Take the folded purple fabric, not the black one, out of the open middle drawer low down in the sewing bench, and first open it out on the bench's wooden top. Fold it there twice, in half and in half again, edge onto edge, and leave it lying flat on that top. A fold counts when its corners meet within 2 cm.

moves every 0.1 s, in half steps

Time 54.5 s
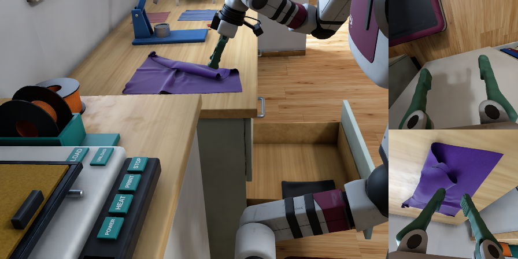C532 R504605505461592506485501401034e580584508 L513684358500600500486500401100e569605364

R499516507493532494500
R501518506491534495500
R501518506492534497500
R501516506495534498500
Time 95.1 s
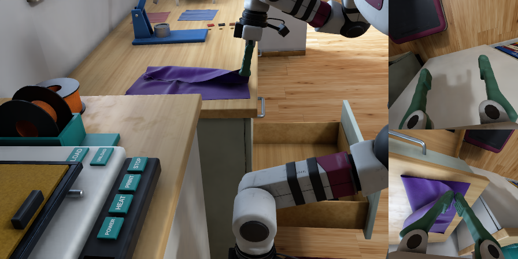C532 R524608487479597487489484402001e592578489 L513665358500600500486500401100e569586363

hold
hold
R499500498498500501500
hold
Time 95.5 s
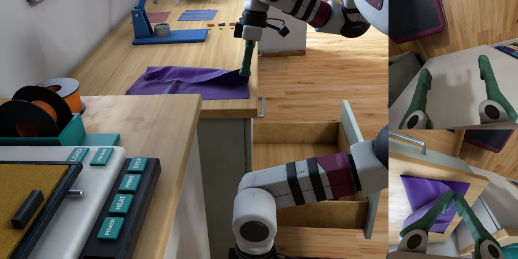C532 R524608487479597486489484402001e592578490 L513665358500600500486500401100e569586363

hold
hold
hold
hold
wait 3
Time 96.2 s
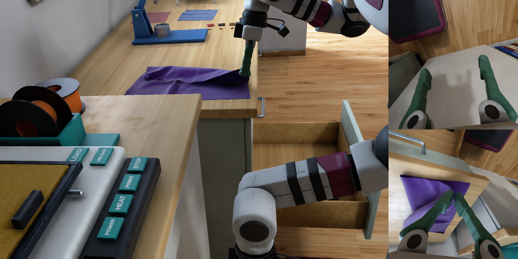C532 R524608487479597486489483402001e593578490 L513665358500600500486500401100e569586363

hold
hold
hold
hold
hold
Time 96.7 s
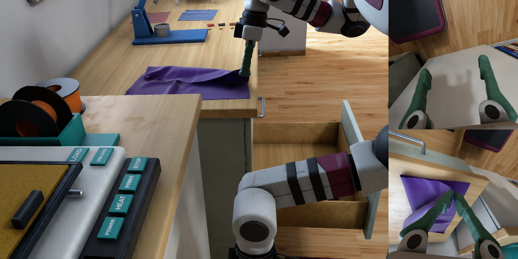C532 R524608487479597486489483402001e593578490 L513665358500600500486500401100e569586363

hold
hold
hold
hold
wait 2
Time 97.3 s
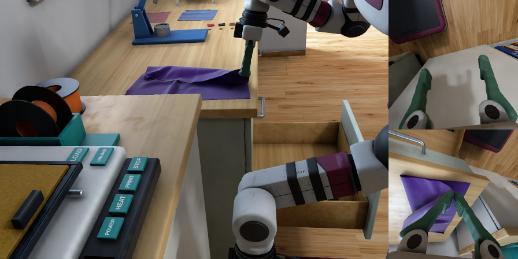C532 R524608487479597486489483402001e593578490 L513665358500600500486500401100e569586363

hold
hold
hold
hold
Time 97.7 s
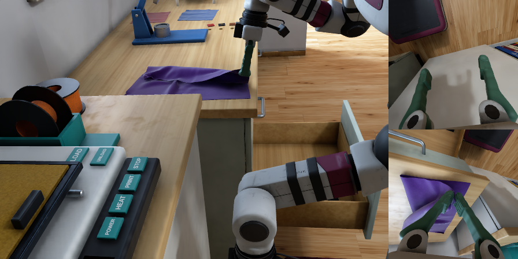C532 R524608487479597486489483402001e593578490 L513665358500600500486500401100e569586363

hold
hold
R498510492511500506500
R499520483525500511500
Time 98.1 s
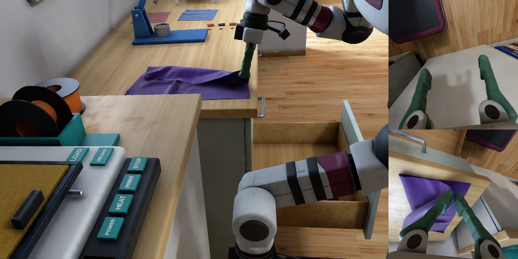C532 R523610486476597491490488401001e592580485 L513665359500600500486500401100e569586363

R502522477530504508500
R504522476530506504500
R505522478529506502500 L500500500
R504518485527504501500
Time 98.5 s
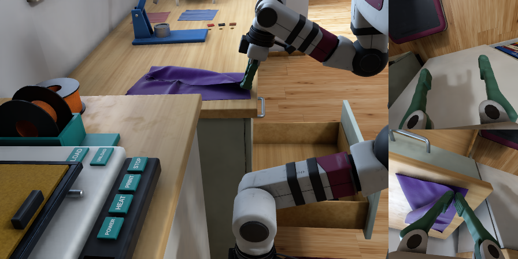C532 R524614481473595512487508401001e588587451 L513665358500600500486500401100e569586364

R503510492
hold
R500500500502500499500
hold
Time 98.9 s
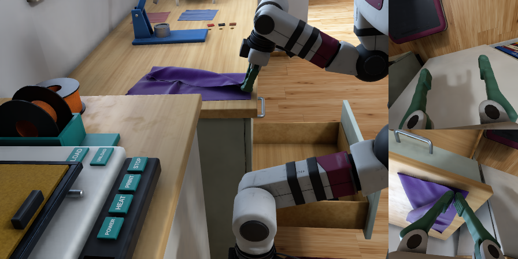C532 R524615481473595517486513402001e586585442 L513665358500600500486500401100e569586364

R500500500
hold
hold
hold
hold
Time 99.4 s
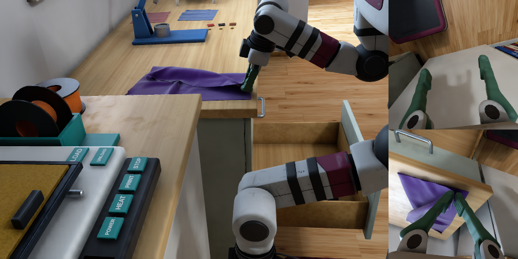C532 R524615481473595517486513402001e586585442 L513665358500600500486500401100e569586364

R500500500500500500532
hold
hold
hold
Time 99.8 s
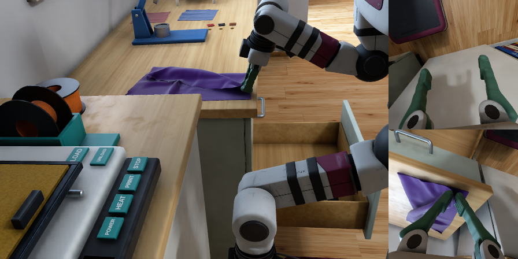C532 R524615481473595517486513402008e586585442 L513665358500600500486500401100e569586364

hold
hold
hold
hold
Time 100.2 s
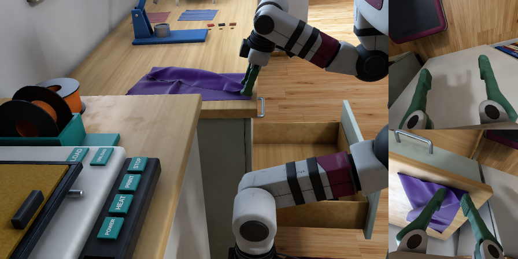C532 R524615481473595517486513402033e586585442 L513665358500600500486500401100e569586364

hold
hold
R501494497498500501500
R499470494492502502500
R491450495487504506500
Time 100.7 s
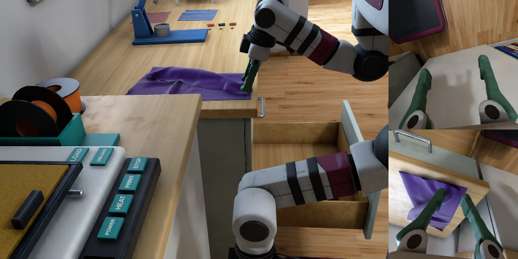C532 R524611480472595513485509402033e585586443 L513665358500600500486500401100e569586364

R467446511493502510500
R444450526501500511500
R426454539504500514500
R414458547506502513500
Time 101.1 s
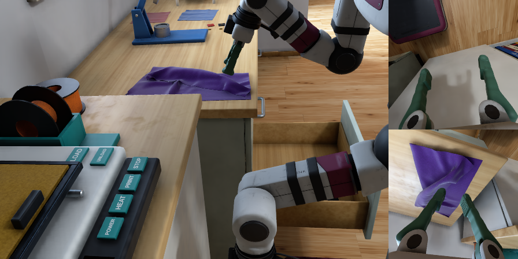C532 R511600487464592514484509402033e576587457 L513665358500600500486500401100e569586364

R407470547506502508500
R405482546
R405488546500502504500
R405490546498504505500
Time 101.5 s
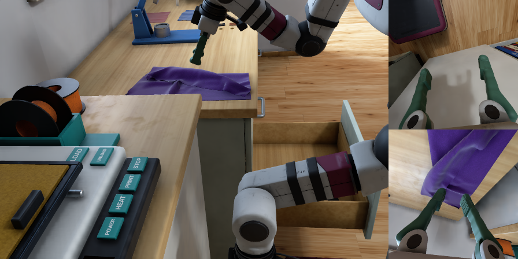C532 R490596497462591516481510402033e562582475 L513665358500600500486500401100e569586364

R405494546497504508500
R405500546497502508500
R408516545494502507500
R409530547491504509500
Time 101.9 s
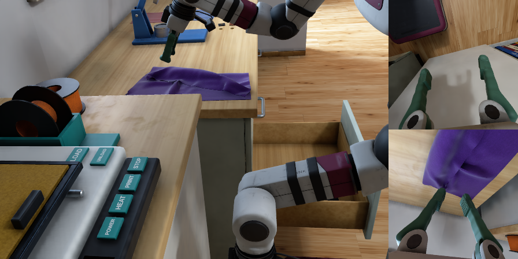C532 R470598508458590513479504402033e549573485 L513665358500600500486500401100e569586364

R411536546491506513500
R420532542492506515500
R454518524496504511500
R486506509
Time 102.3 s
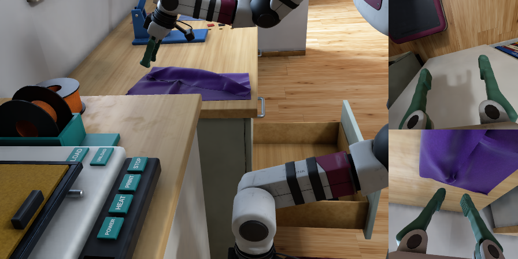C532 R456603515453587510475497403033e539566487 L513665358500600500486500401100e569586364

hold
hold
hold
hold
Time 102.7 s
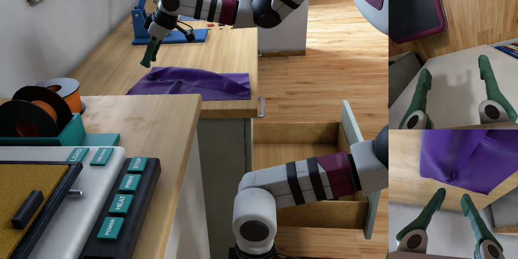C532 R456603515452587510475498403033e539566487 L513665358500600500486500401100e569586364

R499502498
hold
hold
R497504499499500498500
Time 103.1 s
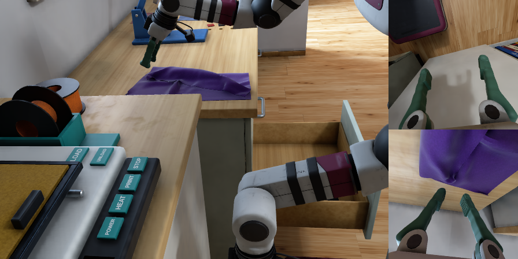C532 R456604515452587510475498403033e539566487 L513665358500600500486500401100e569586364

R493522499495502489500
R491540500493504481500
R493544499495504480500
R495540498499502483500
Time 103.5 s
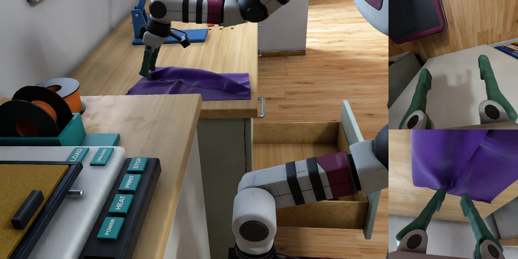C532 R454612515464593508472497404033e531561485 L513665358500600500486500401100e569586364

R499532498499502489500
R502524499500502496500
R502514499
hold
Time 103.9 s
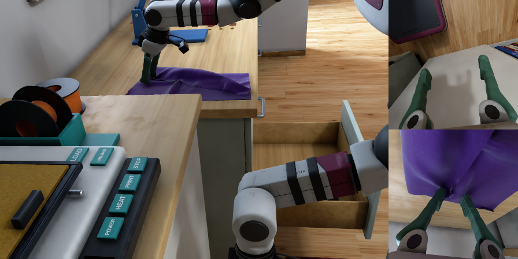C532 R454616515467594508472498404033e527558483 L513665358500600500486500401100e569586364

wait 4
R500498500
hold
hold
hold
R503500505500500500490
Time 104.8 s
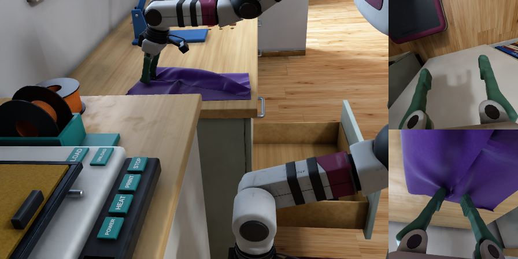C532 R454616515467594508472498404033e527558483 L513665358500600500486500401100e569586364

R504500509500500500490
R504502509500500500490
R502504510500500500490
R501502506500500500490
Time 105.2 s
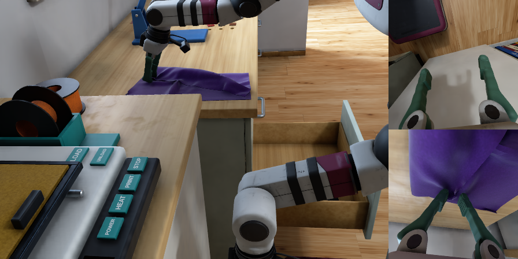C532 R455617517467594508472498404021e527557484 L513665358500600500486500401100e569586364

R502500504500500500490
R501500502500500500491
R500500500500500500494
R500500500
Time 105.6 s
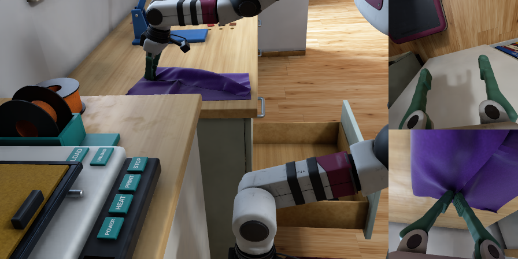C532 R455617517467594508472498404002e527557484 L513665358500600500486500401100e569586364

R500500500500500500495
R499496498
R494476483499498498500
R489458467
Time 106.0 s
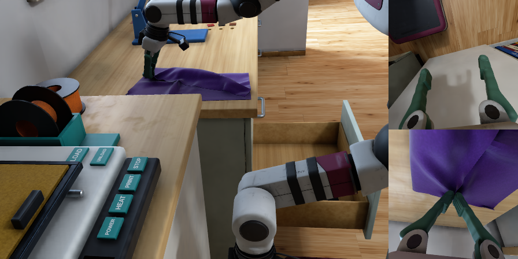C532 R455615516467594507472498404001e527557483 L513665358500600500486500401100e569586364

R483450459502496499500
R481456454
R478472448501496502500
R478490444500496504500
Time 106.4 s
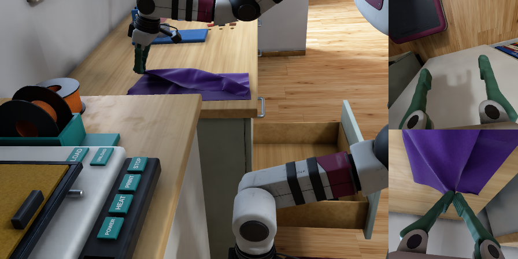C532 R451606506467594508475499403000e526558479 L513665358500600500486500401100e569586364

R478514444498496510500
R480530452497498512500
R488522470
hold
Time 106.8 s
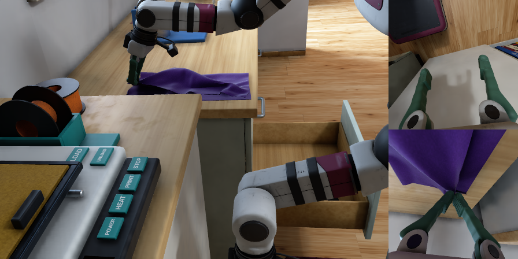C532 R446610496461592506476496403000e526561473 L513665358500600500486500401100e569586364

R500500500
hold
hold
hold
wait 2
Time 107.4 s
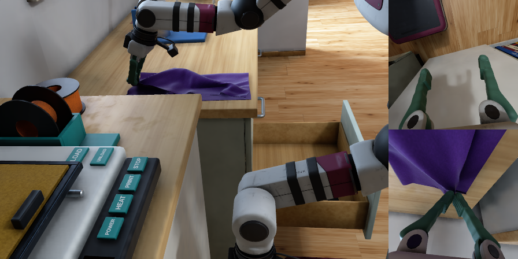C532 R446610496461592506476496403000e526561473 L513665358500600500486500401100e569586364

hold
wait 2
R495506494503500501500
R491512486507498501500
R491514485509498500500
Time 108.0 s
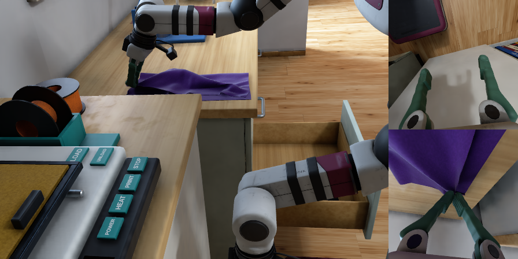C532 R445612494460591508477499403000e526561471 L513665358500600500486500401100e569586364

R491514485512500501500
R491514486512502501500
R491514486510500502500
R491512485510500502500
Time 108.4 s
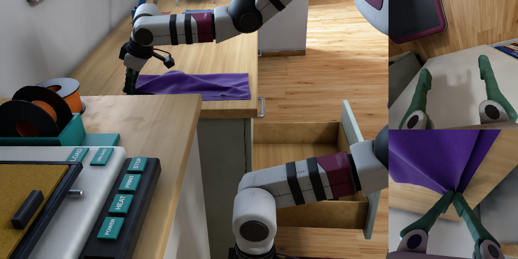C532 R443615491460590516477506403000e524561466 L513665358500600500486500401100e569586364

R491512486510500502500
R496508491
hold
hold
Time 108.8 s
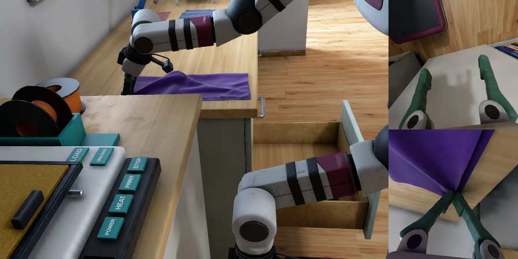C532 R442616489459589519477510403000e523561464 L513665358500600500486500401100e569586364

hold
hold
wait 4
R500498500502500499534
hold
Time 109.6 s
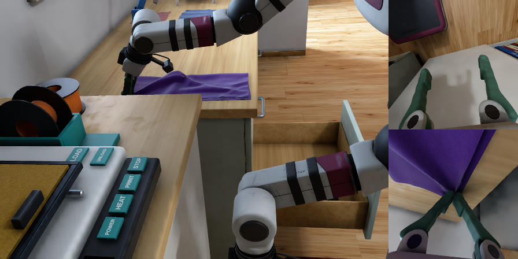C532 R442616490459589519477510403000e523561464 L513665358500600500486500401100e569586364

R499500498
hold
hold
hold
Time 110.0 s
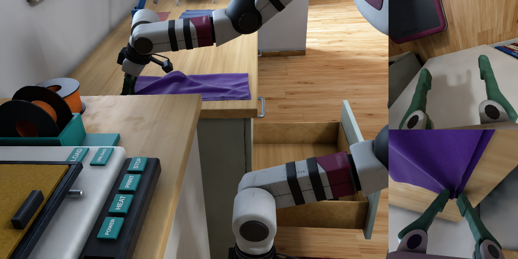C532 R442616490459589519477510403021e523560463 L513665358500600500486500401100e569586364

hold
hold
hold
hold
R500492500498498501500
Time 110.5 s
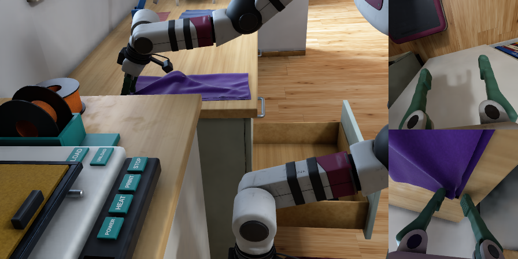C532 R442616489459589519477510403034e523561463 L513665358500600500486500401100e569586364

R500468496494496505500
R509448500489496505500
R537444518490500498500
R565448536491504491500
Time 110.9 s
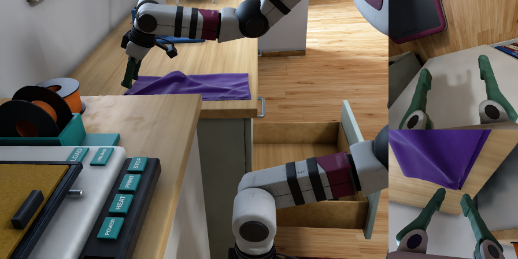C532 R448605491458590513478504403034e528564468 L513665358500600500486500401100e569586364

R578450545489504490500
R571456540488502492500
R541476523491500495500
hold
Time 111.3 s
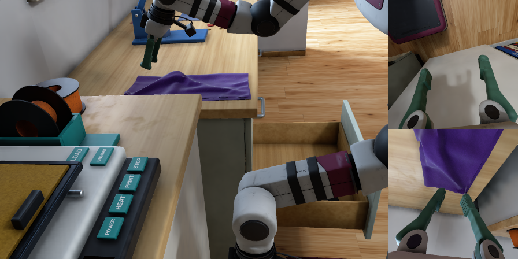C532 R460598498462592508477498403034e536568478 L513664359500600500486500401100e569586364

hold
hold
hold
R506502508495512498540
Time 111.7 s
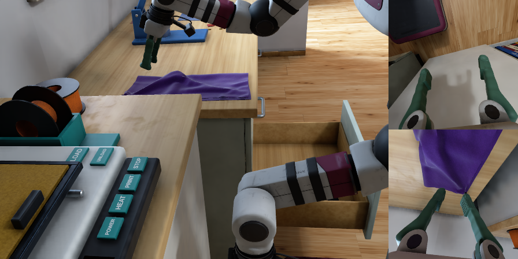C532 R459598498463592507476498403034e536568478 L513665358500600500486500401100e569586364

R510506513491526495500
R510508513490532493500
R510506513493532494500
R512506512493532494500
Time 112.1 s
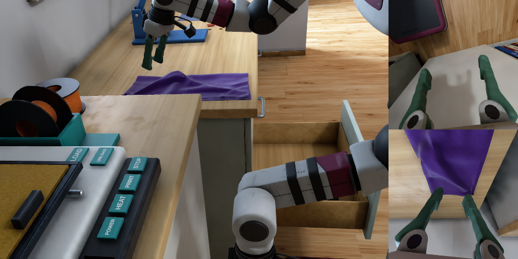C532 R462600501468594509453493412047e535567479 L513665358500600500486500401100e569586364

R513508514493532494500
R511508515493532494500
R510508513493532494500
R512506512493532494500
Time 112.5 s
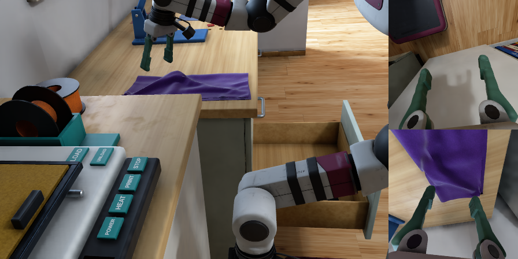C532 R464602504475596511433491427074e534566480 L513665358500600500486500401100e569586364

R512506512493532494500
R510506513493532494500
R510506513493532494500
R512506512491532495500
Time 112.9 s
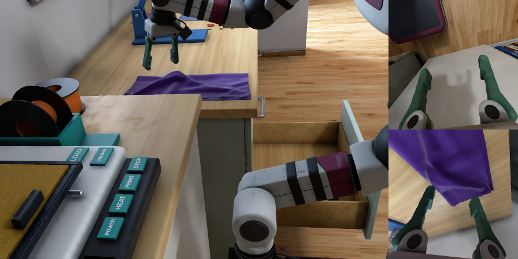C532 R467603507482598511416490446074e533565482 L513665358500600500486500401100e569586364

R512508512490532493500
R512508512492532493500
R512506512493532494500
R510506513493532494500
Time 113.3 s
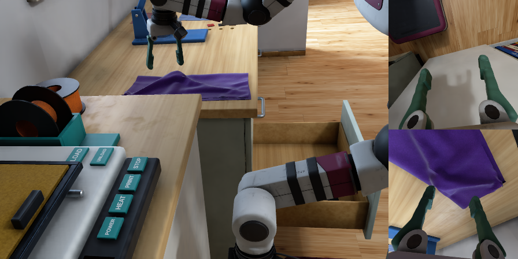C532 R470605509488599508405491469074e533563484 L513665358500600500486500401100e569586364

R510506513493532494500
R512506512493532494500
R512506512492530493500
R512506512492528493500
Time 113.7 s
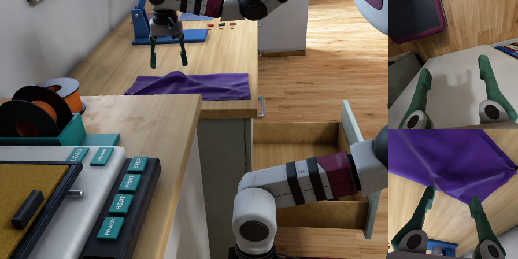C532 R472606512495600504400495493074e531560486 L513665358500600500486500401100e569586364

R510508511493528494500
R510512511495526494500
R509518509496520495500
R504534505497514499500
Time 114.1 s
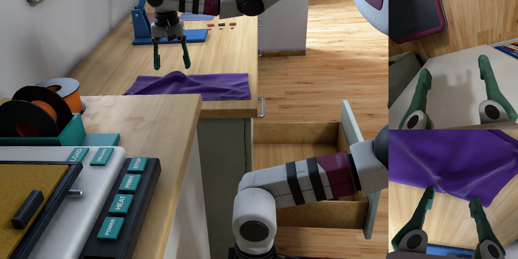C532 R474610514499600500401499511074e530558487 L513665358500600500486500401100e569586364

R503550501499510503500
R500546500499504503500
R500532500
R500516500
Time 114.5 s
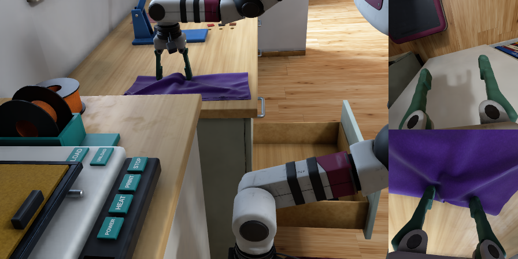C532 R474618514498600500401498514074e529558486 L513665358500600500486500401100e569586364

hold
R500506500
hold
hold
R494506501501500502525
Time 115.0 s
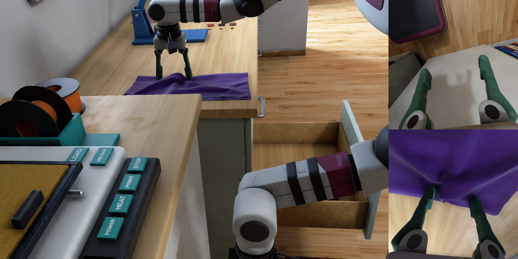C532 R474618514499600500401499514074e529558486 L513665358500600500486500401100e569586364

R489508501
R486508502
R483510501498500501500
R487510501
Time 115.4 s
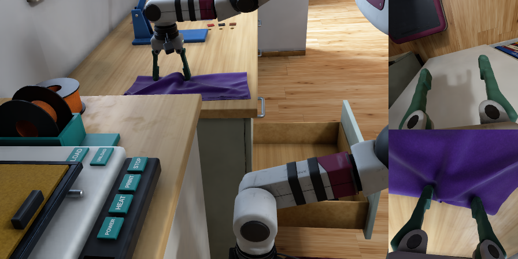C532 R472618515499600500401499514085e525554484 L513665358500600500486500401100e569586364

hold
R500506500
R500502500
R500494500
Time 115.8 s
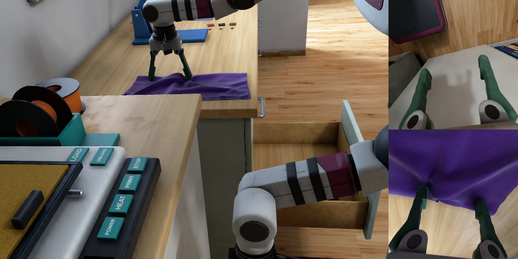C532 R471619515499600500401499514099e524553484 L513665358500600500486500401100e569586364

R502480499
R507458492
R513442481
R526444466
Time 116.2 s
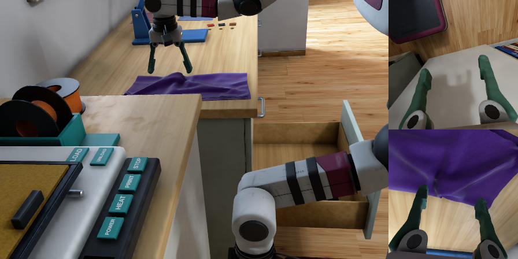C532 R472612513498600500401498514099e529558486 L513665358500600500486500401100e569586364

R533454458
R524474471
hold
hold
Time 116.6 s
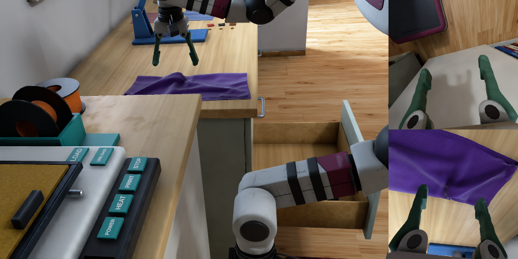C532 R477604507498600500401498514099e535563486 L513665358500600500486500401100e569586364

hold
R518500487492500506460
R539500475484500512460
R550500470481500511460
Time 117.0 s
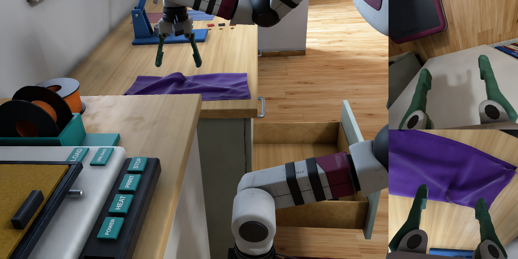C532 R479605505495600496401495514099e541566489 L513665358500600500486500401100e569586364

R554500468478500510500
R567500458475500507460
R584500448473498504460
R597502442475496498460
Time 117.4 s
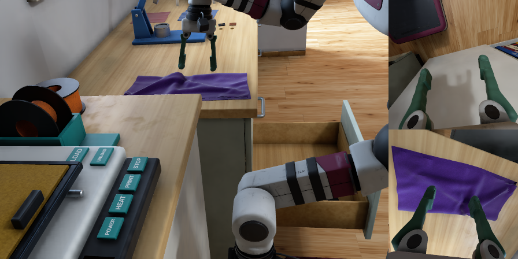C532 R495604495487597478402490515067e560572496 L513665358500600500486500401100e569586364

R598506441475496494465
R597512444476498491500
R592516446478498490500
R570514461484500494500
